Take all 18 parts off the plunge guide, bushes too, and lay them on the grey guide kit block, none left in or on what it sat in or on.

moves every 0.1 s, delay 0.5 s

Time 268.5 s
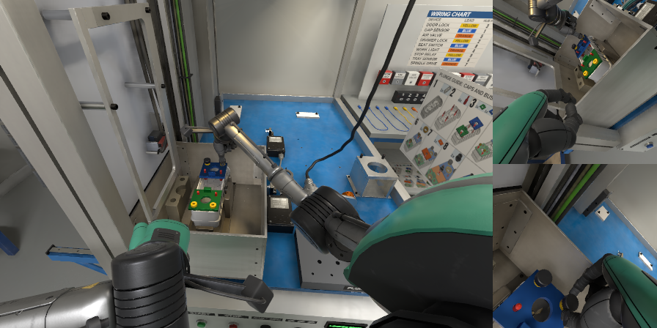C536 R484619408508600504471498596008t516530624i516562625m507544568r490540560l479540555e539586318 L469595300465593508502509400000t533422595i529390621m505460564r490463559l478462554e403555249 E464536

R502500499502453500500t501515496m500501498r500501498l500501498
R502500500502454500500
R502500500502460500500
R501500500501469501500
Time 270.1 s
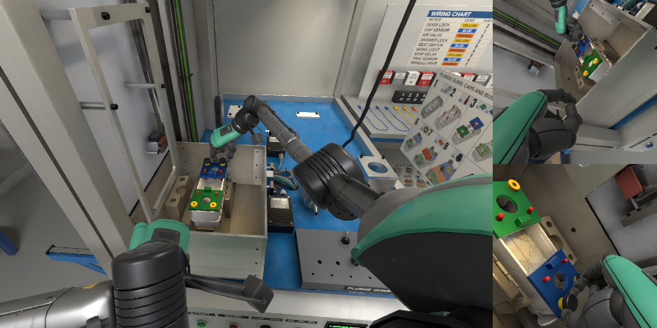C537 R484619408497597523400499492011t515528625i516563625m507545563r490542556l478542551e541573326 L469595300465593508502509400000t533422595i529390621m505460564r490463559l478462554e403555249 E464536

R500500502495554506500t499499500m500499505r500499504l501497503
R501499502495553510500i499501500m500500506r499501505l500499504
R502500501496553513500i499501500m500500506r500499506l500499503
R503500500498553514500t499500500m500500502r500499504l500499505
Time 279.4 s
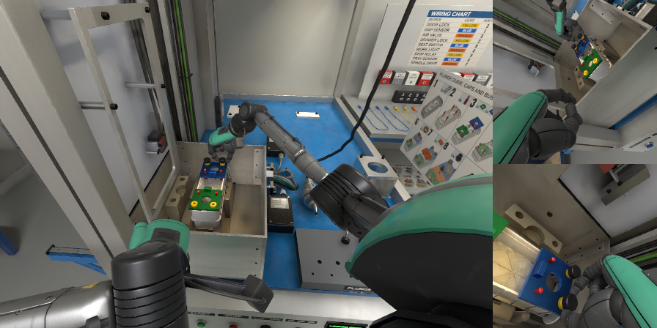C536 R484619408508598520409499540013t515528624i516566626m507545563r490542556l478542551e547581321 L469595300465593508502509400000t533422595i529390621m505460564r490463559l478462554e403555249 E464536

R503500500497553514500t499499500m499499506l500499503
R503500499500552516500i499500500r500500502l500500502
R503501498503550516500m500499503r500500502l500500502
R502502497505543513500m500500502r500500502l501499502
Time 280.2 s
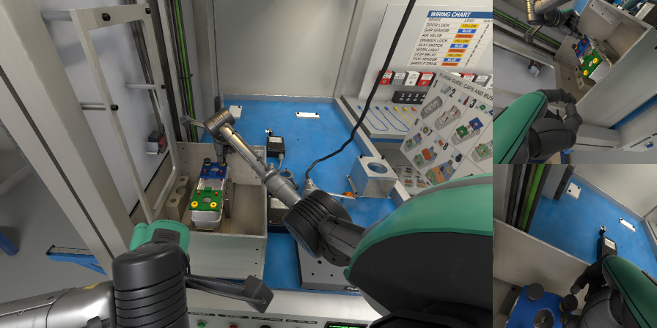C536 R484618408486599508541499591015t515526624i515568626m506543573r490540563l478540558e532588315 L469596300465593508502509400000t533422595i529390621m505460564r490463559l478462554e403555249 E464536

hold
R500501500500499499500t500502500i500496500
R499501500500498499500t500505500i500493500
R500500501499496499500
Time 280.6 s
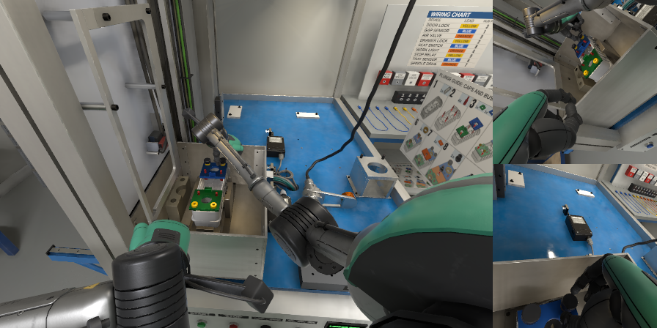C536 R485618408482596519568498574015t515526624i515568626m506543574r490540566l479539559e527589313 L469596300465593508502509400000t533422595i529390621m505460564r490463559l478462554e403555249 E464536

R500500501498493498500t500505500i500495500
R499500501496484495500t500502499i501494498
R499500502495475492500t501509498i502489497m500500498r500500498l500500498
R499500502495466489500t501514495i503483494m500500497r500500497
R498499502496459487500t501516495i503483494m500500497l501500497
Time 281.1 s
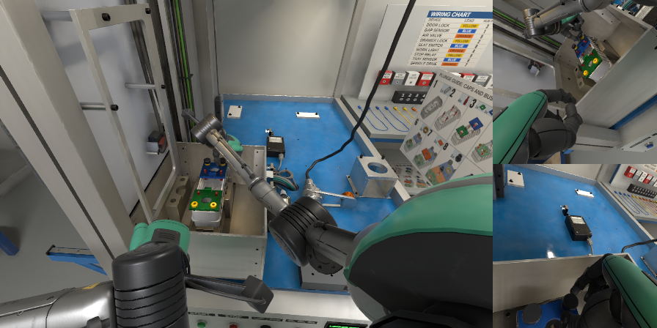C536 R484619408482597518566498575010t515529624i515564626m506543574r490540566l479539560e527589313 L469596300465593508502509400000t533422595i529390621m505460564r490463559l478462554e403555249 E464536

R497500501498456486500t501516495i503483494m500500497r500500497
R497500500501455486500m500500497r500500497l501501497
R498500499503455488500m500500497r500500497
R498500499504455490500m500500497r500500497l500500498
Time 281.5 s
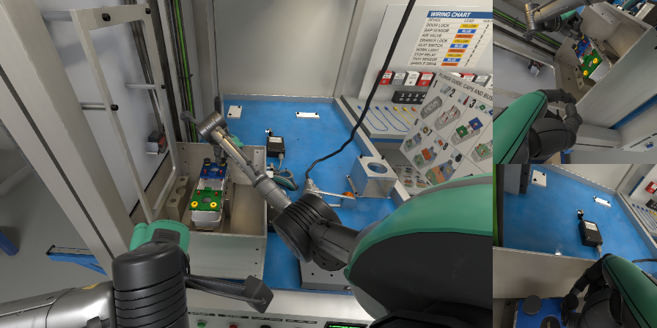C536 R484619408488599507542498591008t515530624i515563626m506543573r490540565l479539559e531588315 L469596300465593508502509400000t533422595i529390621m505460564r490463559l478462554e403555249 E464536

R499500498504455492500m500500497r500501497l500500498
R500500498504454495500
R501500498504453497500m500500497r500501498l500501498
R502500499503453499500
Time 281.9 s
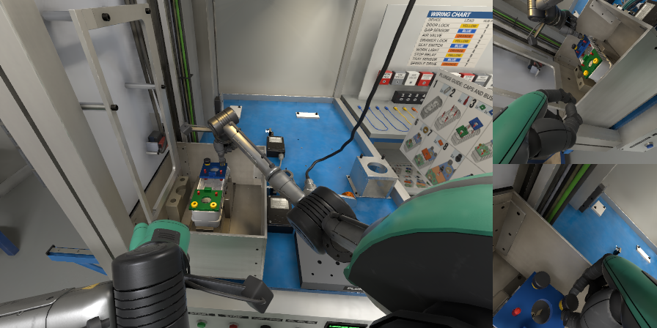C536 R484619409507600503477498597008t516530624i516562626m506543569r490540561l479540555e539586318 L469596300465593508502509400000t533422595i529390621m505460564r490463559l478462554e403555249 E464536

R502500499502453500500
R502500500502455500500m500501498r499501499l500501499
R502500500502461500500
R502500500501470501500
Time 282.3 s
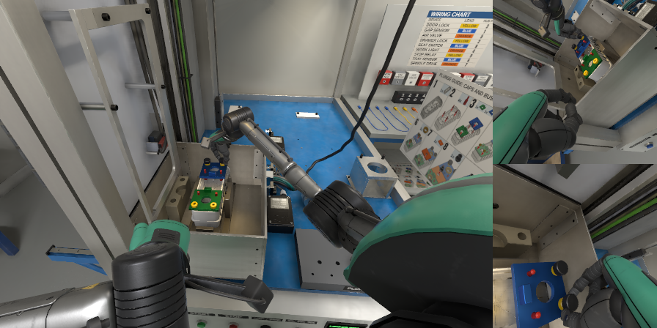C536 R484619408511598516420499560008t516530624i516562626m506544566r490541558l479540553e546583320 L469596300465593508502509400000t533422595i529390621m505460564r490463559l478462554e403555249 E464536

R501500499500483500500
hold
R500500499500499500500
hold
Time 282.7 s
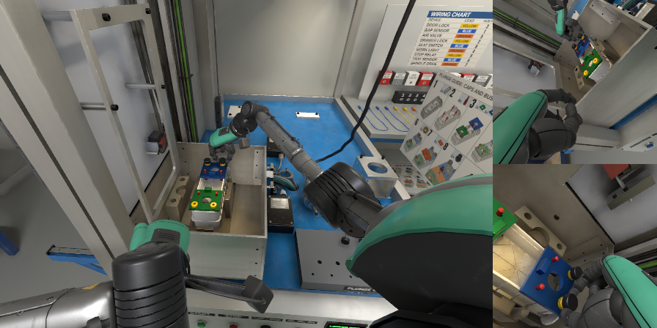C536 R484619409498597523400499497008t517530624i516562626m506544563r490542557l478541552e540572326 L469596300465593508502509400000t533422595i529390621m505460564r490463559l478462554e403555249 E464536

hold
R499499499500504499500t500512497i501487496r500501499
R499498499500510499500t500504499i500496499r500501500
R499498499499521500500t501500500i500501500r500499500
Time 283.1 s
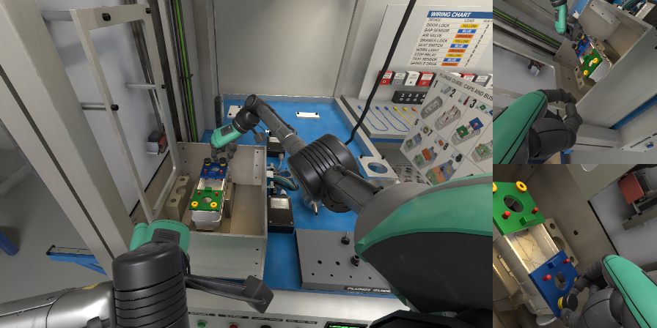C536 R484619409493597523403499476008t516530624i516562626m506545562r490542556l478542551e535566328 L469596300465593508502509400000t533422595i529390621m505460564r490463559l478462554e403555249 E464536

R499498500499532500500t501499500i501501500r500499500
R499499500500542500500t501499500i500502500
R498500500500549501500t501498500i500502500
R498500500499552501500t501497500i500502500
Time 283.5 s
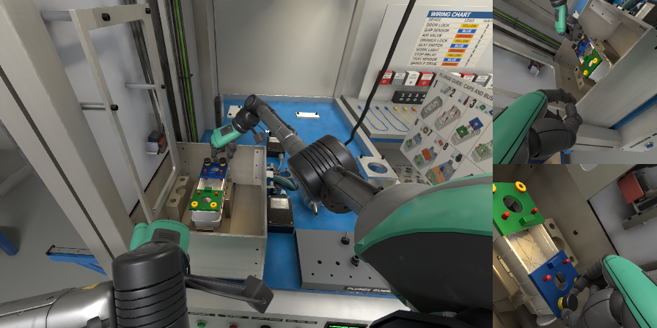C536 R484619408495597523402499480009t515529624i516562626m506545562r490542556l478542551e537569327 L469596300465593508502509400000t533422595i529390621m505460564r490463559l478462554e403555249 E464536

R498499501499553501500t500499500i500502500
R498499502500546501500m500500501r500500501l500500501
R498499502500535500500m500499505r500499504l500500503
R499500500500520500500t499500500m500499506r500499503l500499503
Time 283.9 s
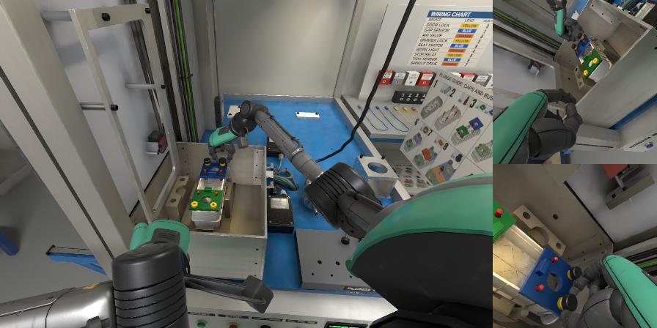C536 R484619408507597522405500532012t516528624i516565626m506545562r490542556l478542551e547582321 L469596300465593508502509400000t533422595i529390621m505460564r490463559l478462554e403555249 E464536

R500500500i499501500m500500506r500499506l501498505
R501500500500501499500m500501504l500499503
Rm500501504r500499503
Rt500503500i500496500m500500505r500500504l501499503
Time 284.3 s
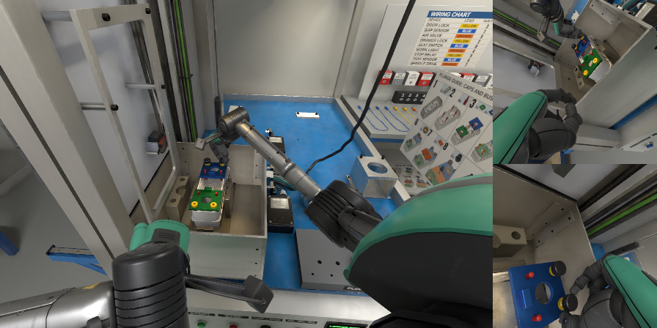C536 R484619409517598512449498586015t516526624i516567626m506544563r490541557l478542552e541585319 L469596300465593508502509400000t533422595i529390621m505460564r490463559l478462554e403555249 E464536

R500500499t499505500i500493500r500500503l501499503
R500500499499498500500i500493500
R501500499499496500500t500500499i501492500
R501500500500493500500t501505499i501492498m500500499
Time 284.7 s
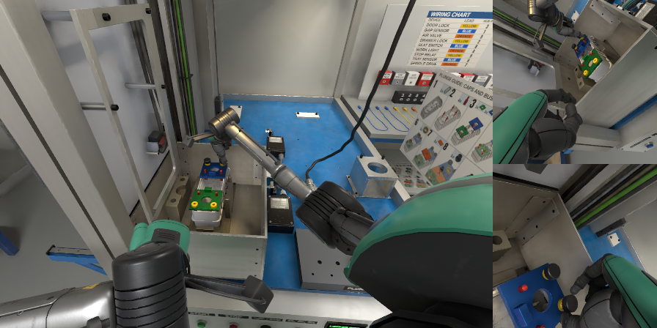C536 R484618409519598510459498591015t515526624i515568626m506544570r490540563l478540557e540585319 L469596300465593508502509400000t533422595i529390621m505460564r490463559l478462554e403555249 E464536

R501500499500484500500t501511497i502487495m500500497r500500497l500500498
R501500498500475500500t501518495i503483493l501500497
R501500498500465500500t501517495m500500497r500500497
R501499499500457501500m500500497r500500497l501501497
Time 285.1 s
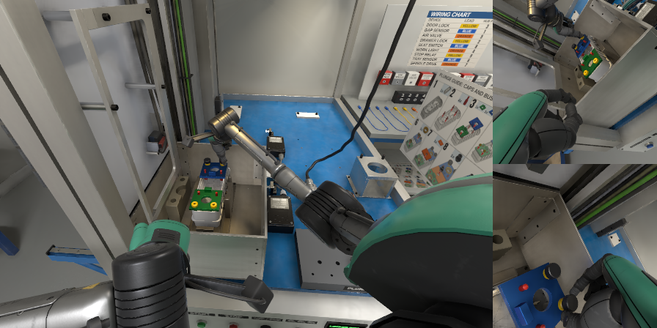C536 R484618408518598510457499590010t515529625i515564627m506544574r490540566l479539560e540585319 L469596300465593508502509400000t533422595i529390621m505460564r490463559l478462554e403555249 E464536

R501499499499454501500m500500497r500500497
R501499500499455501500m500500497r500500497l500500498
R501499500500462501500m500500497r500500497l500500498
R500499499500472501500
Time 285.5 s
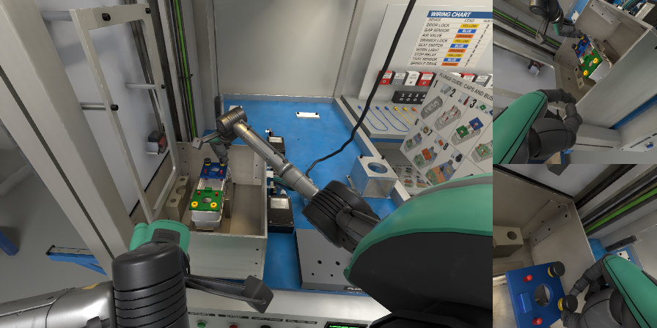C536 R484619408516598515433499574008t515530624i515562626m507544572r490540564l479539557e546584319 L469596300465593508502509400000t533422595i529390621m505460564r490463559l478462554e403555249 E464536

R500499499500484501500t500515495m500500497r500501498l500501498
hold
Rm500500497r500501498l500501498
hold
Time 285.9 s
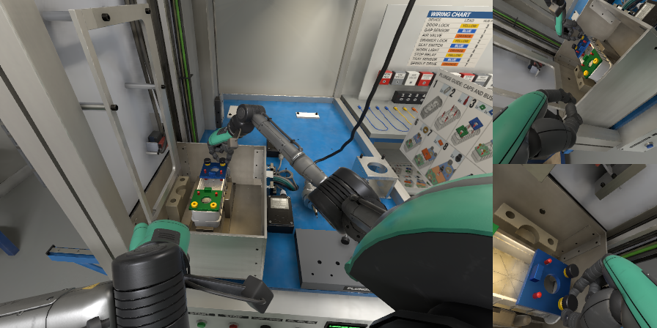C536 R484619408503598520402500518008t516530624i516562626m507544568r490540560l479540555e543576324 L469596300465593508502509400000t533422595i529390621m505460564r490463559l478462554e403555249 E464536

hold
R500499500t502516496m500501499r499502499l500501499
R500498500
R500497500
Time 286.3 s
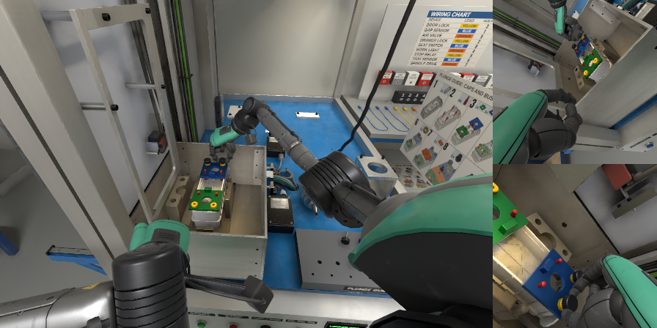C536 R484619408498598520400499498009t515529624i516561626m507544565r490541558l479541552e541573326 L469596300465593508502509400000t533422595i529390621m505460564r490463559l478462554e403555249 E464536

R500496500
hold
hold
hold
R500492500t501514496i502486495r500501500
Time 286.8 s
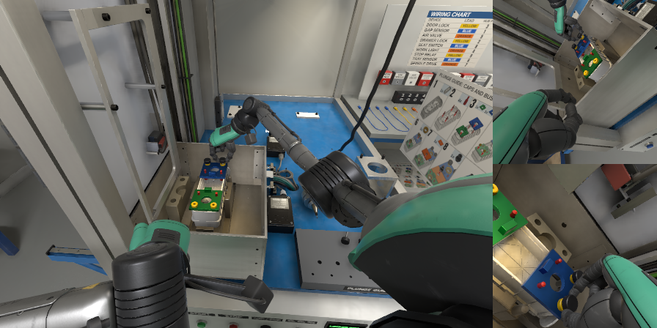C536 R484618408498598520400499498009t515529624i516561626m507545563r490542556l478542551e541573326 L469596300465593508502509400000t533422595i529390621m505460564r490463559l478462554e403555249 E464536

R500483499t501512497i502488496
R502478498t501510497i502490497
R504478496499501500500t501509498i501491498
R511480488496505501500t501508498i501492498
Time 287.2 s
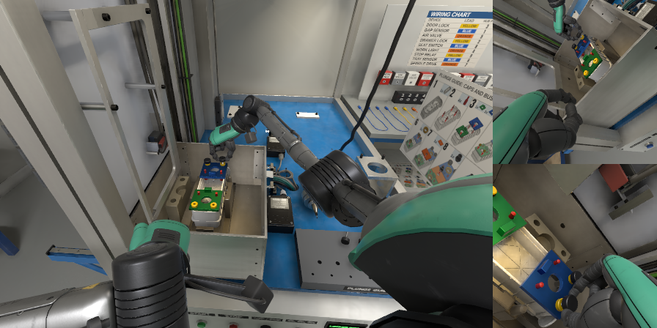C536 R484617408498598520400499498009t515529624i516561626m507545563r490542556l478542551e541573326 L469596300465593508502509400000t533422595i529390621m505460564r490463559l478462554e403555249 E464536

R519481479494509502500t501507498l500500501
R528480471492512502500m500499501r500500501l501499501
R533480465491513503500i500493498r500499501
R536483461490514503500t500507499m500499502l501499501
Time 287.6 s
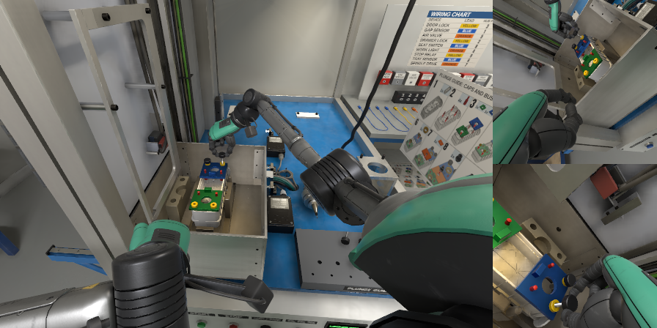C536 R484610408498598520400499499010t515529624i516562626m507545563r490543556l478542551e543572326 L469596300465593508502509400000t533422595i529390621m505460564r490463559l478462554e403555249 E464536

R536486460489515504500t500506499i501493498r500499501
R537491460489515505500l500500501
R538496460490515505500
R540499461491514504500i501494498m500500501
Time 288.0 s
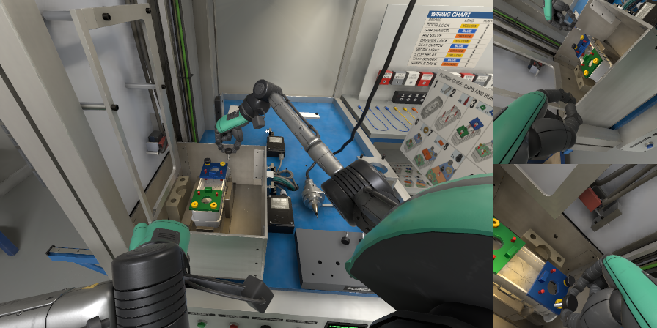C536 R493602397498599512401496513010t515529624i516562626m507545563r490543557l478542551e560579321 L469596300465593508502509400000t533422595i529390621m505460564r490463559l478462554e403555249 E464536

R543500464493512503500
R547501470501508499500
R549503476508503494500r500500501
R549512481511500490500
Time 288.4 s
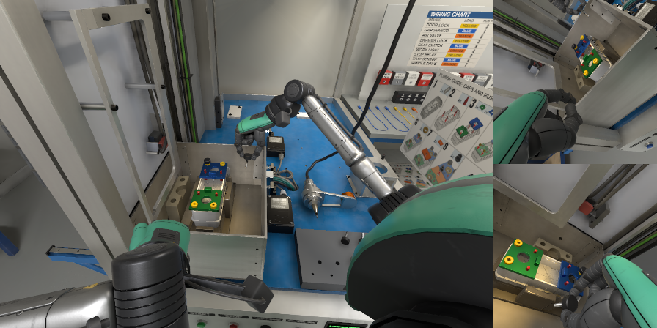C536 R508597379492600499407493535010t515529624i516562626m507544565r490542558l478541552e580584307 L469596300465593508502509400000t533422595i529390621m505460564r490463559l478462554e403555249 E464536

R547523486512500490500
R542534491513500490500
R537542494512500490500
R534545495512500490500
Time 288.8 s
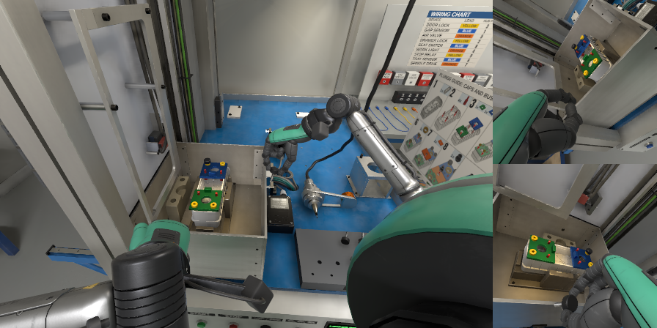C536 R527597364490599499413491549010t515529624i516562626m507544565r490542558l478541553e591590289 L469596300465593508502509400000t533422595i529390621m505460564r490463559l478462554e403555249 E464536

R532545495512500491500
R531545495512500491500
R530543495512501492500
R525538495510501493500
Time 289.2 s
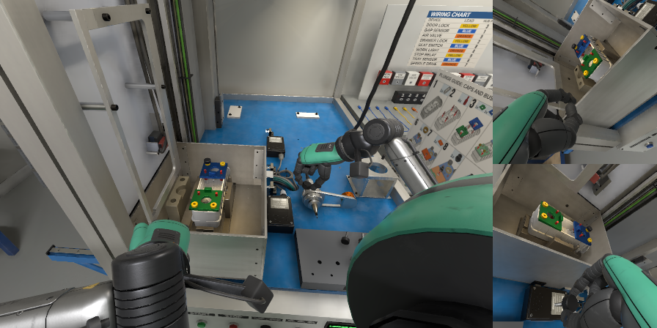C536 R548610359505598520412495548010t515529624i516562626m507544565r490542559l478541553e593595268 L469596300465593508502509400000t533422595i529390621m505460564r490463559l478462554e403555249 E464536

R519532496508500494500e490504477
R511527497505500496500
R505524497
R499518495501500500500
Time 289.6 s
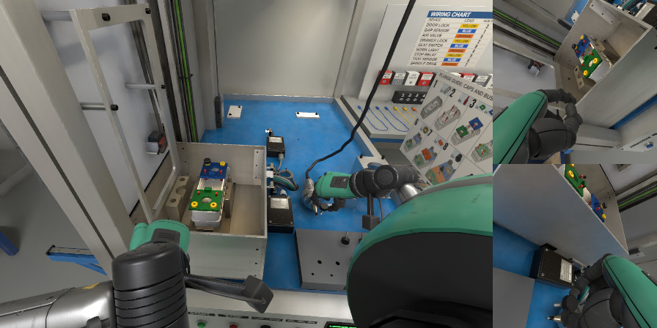C536 R561627358517592535412498547010t515529624i516562626m507544565r490542559l478541553e590598250 L469596300465593508502509400000t533422595i529390621m505460564r490463559l478462554e403555249 E464536

R495513492
R495511490
R495510491
R496512492
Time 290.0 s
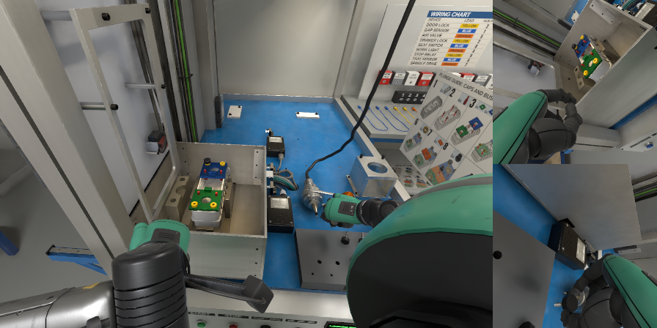C536 R568640356523587544412500548010t515529624i516562626m507544565r490542559l478541553e586599243 L469595300465593508502509400000t533422595i529390621m505460564r490463559l478462554e403555249 E464536

R497510494
R499506497
hold
hold
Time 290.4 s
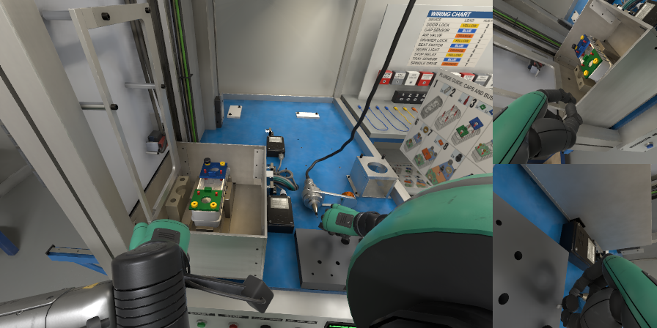C536 R567646353523586545412499548009t515529624i516562625m507544565r490542559l478541553e584599239 L469595300465593508502509400000t533422595i529390621m505460564r490463559l478462554e403555249 E464536

hold
R500500500499500500500t501503499i500497499
R500500500498500501500t501500500i500499500
R500500501498500501500t500499500i500501500
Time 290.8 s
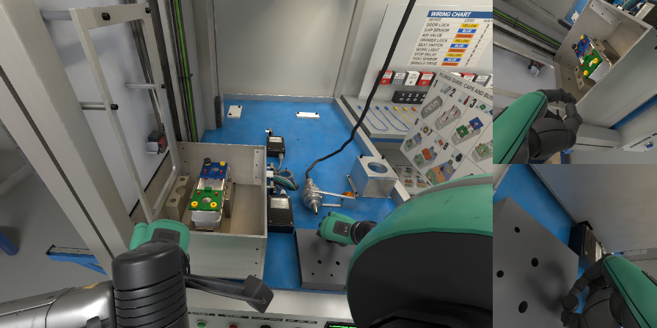C536 R566650351523587544412499548009t515529624i516562625m507544565r490542559l478541553e583600238 L469595300465593508502509400000t533422595i529390621m505460564r490463559l478462554e403555249 E464536

R500499501498500501500t500498500i500502500
R500499501497500502500t500498500i500502500
R500499500496500502500t500497500i500503500
R500498500496500502500t500498500i500504500m500500502r500500502l500500502
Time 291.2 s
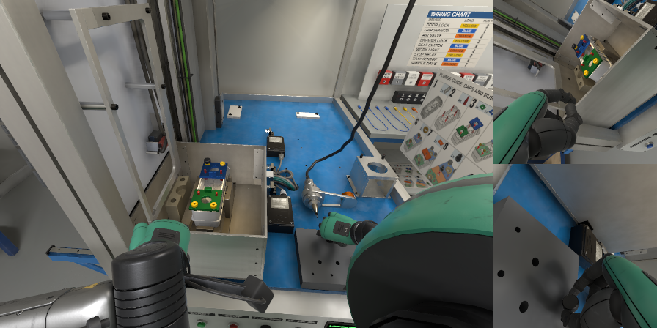C536 R565650351523587544412499548010t515528624i515563625m507544565r490542559l478541553e584599238 L469595300465593508502509400000t533422595i529390621m505460564r490463559l478462554e403555249 E464536

R501498501496500502500t500499500m500498504r500500503
R501497501496500502500m500498504r500501503l501498503
R500494501496500502500m499500506r500500502l501498503
R500488501497500502500t500501500r500500502l500500503
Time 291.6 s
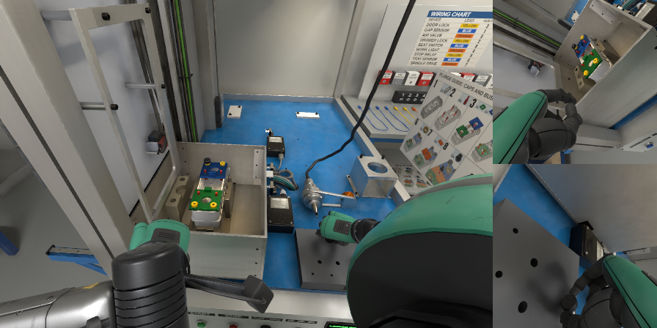C536 R566650351521589540412499548013t515526625i515565626m507544565r490542559l478541553e585599241 L469595300465593508502509400000t533422595i529390621m505460564r490463559l478462554e403555249 E464536

R499481501497500502500r500500502l500500503
R495472502496500502500m500501502r500500502
R490463504495500503500r500499501
R482459507494500505500r500499501e506499523
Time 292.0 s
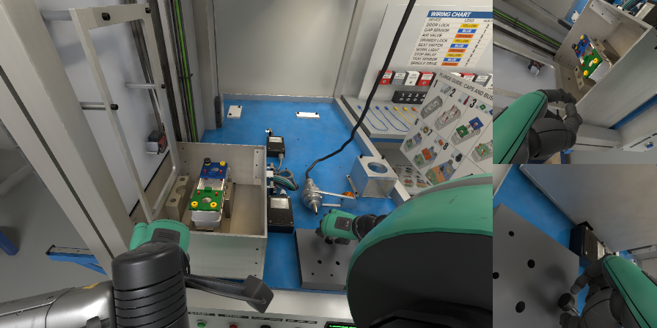C536 R566649351518592534412499548016t515525624i515568626m507542570r490542562l479540556e586599243 L469595300465593508502509400000t533422595i529390621m505460564r490463559l478462554e403555249 E464536

R475458509492500506500e505500532
R471458511491500506500r500499501l500500501
R470458511490500507500
R470458511490500507500
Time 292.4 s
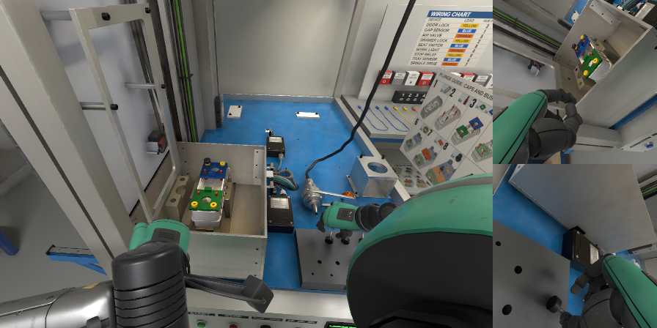C536 R564639352515594530412499548016t515525624i516569626m506543574r490542564l479539559e590597247 L469595300465593508502509400000t533422595i529390621m505460564r490463559l478462554e403555249 E464536

R469460511491500507500
R465465512491500507500
R460471514490500507500
R456482516491500507500
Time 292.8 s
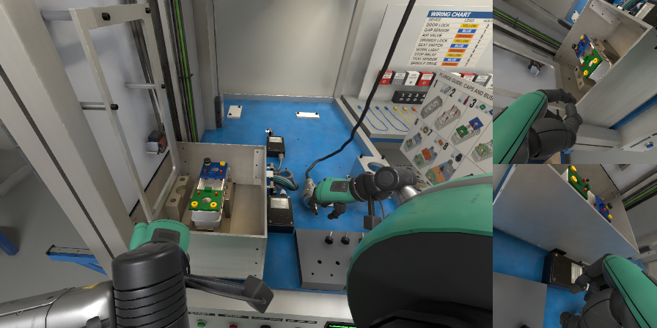C536 R553621356506598518412497548016t515525624i516569626m506544574r490541565l478539560e592596263 L469595300465593508502509400000t533422595i529390621m505460564r490463559l478462554e403555249 E464536

R453492517492500507500
R453498521494502505500
R454499525498505502500
R455500528501508499500e474495531
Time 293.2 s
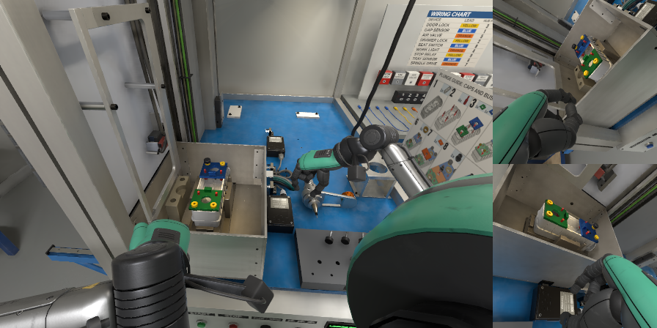C536 R538605360496600504413495549016t515525624i516569626m506544574r490540566l478539560e592592283 L469595300465593508502509400000t533422595i529390621m505460564r490463559l478462554e403555249 E464536

R456502531503510498500
R457504533504510497500
R458507532503509497500
R458510532503510496500
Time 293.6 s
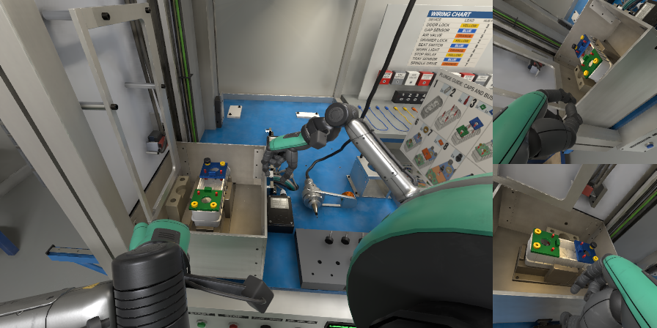C536 R518601369489599492414494551016t515526624i516569626m506544574r490540566l478539560e585587299 L469595300465593508502509400000t533422595i529390621m505460564r490463559l478462554e403555249 E464536

R458512531503510496500
R459513530504509496500
R461513528504508496500
R467511523503507497500
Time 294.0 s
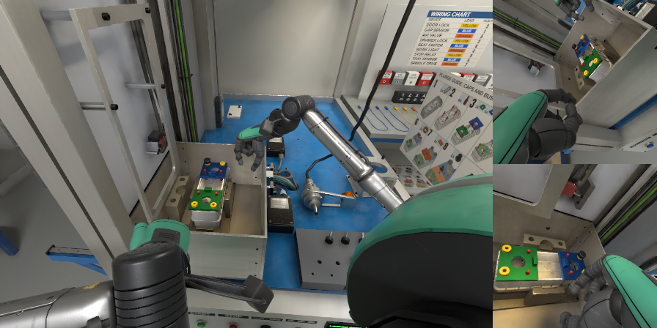C536 R500603383493600496422497563016t515526624i516569626m506544574r490540566l478539560e571585312 L469595300465593508502509400000t533422595i529390621m505460564r490463559l478462554e403555249 E464536

R472509519503506497500
R479508514502505498500
R485506509502503499500
R492503504
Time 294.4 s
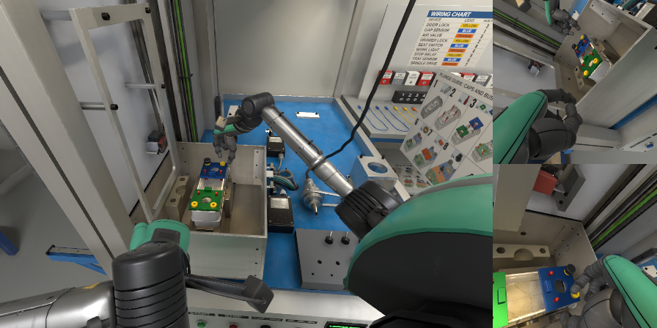C536 R484608397499600499432500573016t515526624i516569626m506544574r490540566l478539560e551582320 L469595300465593508502509400000t533422595i529390621m505460564r490463559l478462554e403555249 E464536

R497501501
hold
hold
R498505503
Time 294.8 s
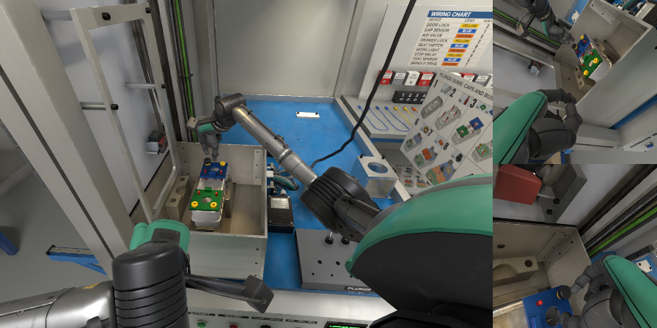C536 R473612405503600501439501579016t515526624i516569626m506544574r490540566l478539560e539579323 L469595300465593508502509400000t533422595i529390621m505460564r490463559l478462554e403555249 E464536

R496510507
R496512507501500500500
R497512505
R499511503
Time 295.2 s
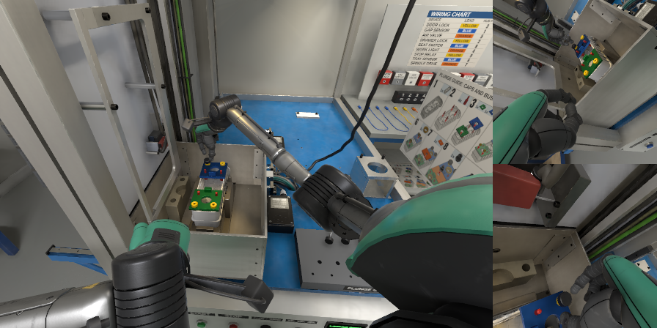C536 R472612406503600502439501579016t515526624i516569626m506544574r490540566l478539560e539579323 L469595300465593508502509400000t533422595i529390621m505460564r490463559l478462554e403555249 E464536

R500509501
R500505500
hold
hold
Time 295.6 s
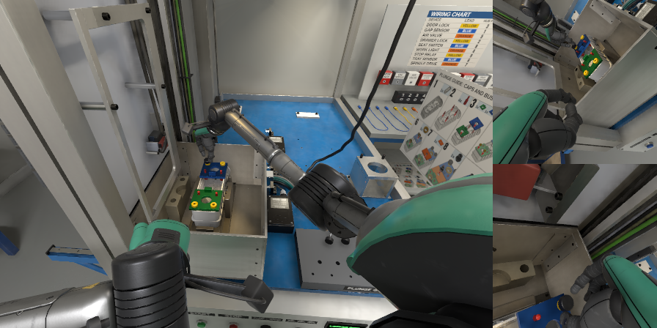C536 R471617409503600502439500579016t515526624i516569626m506544574r490540566l478539560e536578323 L469595300465593508502509400000t533422595i529390621m505460564r490463559l478462554e403555249 E464536

R499500500500499500500t500503500i499497500
R499501500500498500500t500505500i500494500
R499500500501497499500t500505500
R499499500503494497500t500500499i501494500
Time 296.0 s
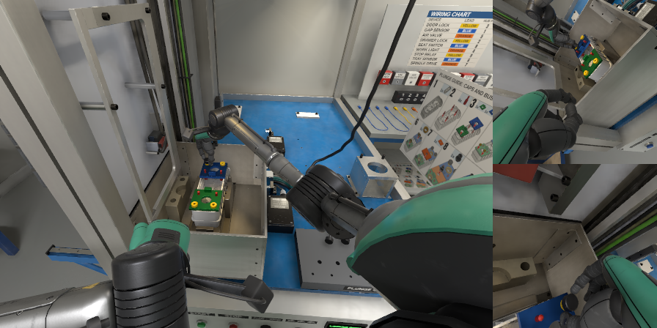C536 R471619409503600502439500579016t515526624i516569626m506544574r490540566l478539560e535578323 L469595300465593508502509400000t533422595i529390621m505460564r490463559l478462554e403555249 E464536

R499500499506485494500i500494500
R499500498509477492500t500506499i500495499l501500499
R500500498509472494500t500513497i501491496m500500497r500500498l501500498
R501500498506469497500t501518495i503486494r500500497l501500497
R501500498504467498500t500516496i502487495m500500497r500500497
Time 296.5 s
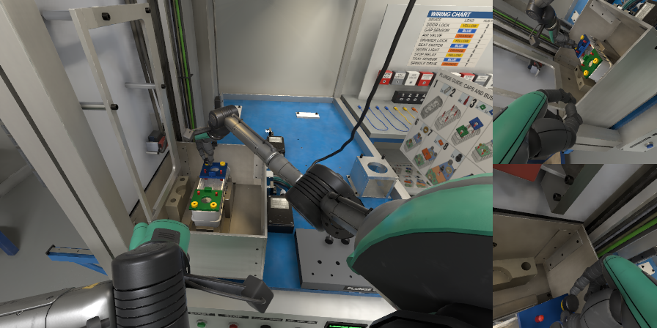C536 R471620409504600504436500576011t515528625i516564626m506544574r490540566l478539560e535578323 L469595300465593508502509400000t533422595i529390621m505460564r490463559l478462554e403555249 E464536

R500500499503466499500t500516496i502485495m500500497r500500497l500500497
R500500499503468500500m500500497r500500497
R501500499502473501500m500500497r500500497l500500498
R500500500501484501500m500500497r500500497l501501498
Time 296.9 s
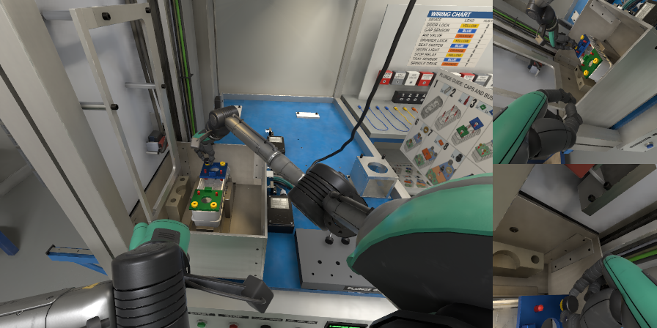C536 R471620409510598518413500549009t516529624i515562625m506544573r490540565l479539558e537577323 L469595300465593508502509400000t533422595i529390621m505460564r490463559l478462554e403555249 E464536

R499500500500494500500
Rm500500497r500501498l500501498
hold
R499500500500501500500t500512497i502489497
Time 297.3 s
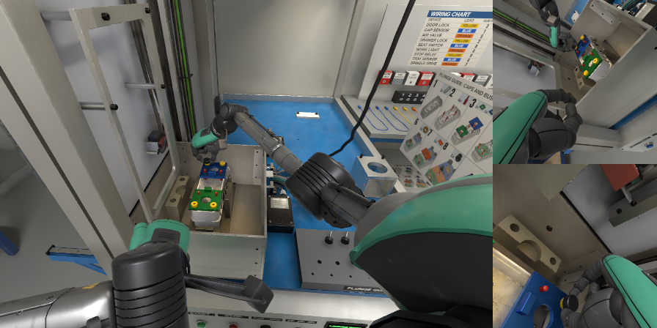C536 R471620409501597526400500503008t516530624i515562625m506544569r490540561l479539555e532570326 L469595300465593508502509400000t533422595i529390621m505460564r490463559l478462554e403555249 E464536

R499499500501504500500t500504499i501496499m500500501
R499499500502509500500t500499500i500501500r500499501l501500501
R499499500502521500500t500499500i499501500
R499500500502532500500t500499500i499502500m500500501
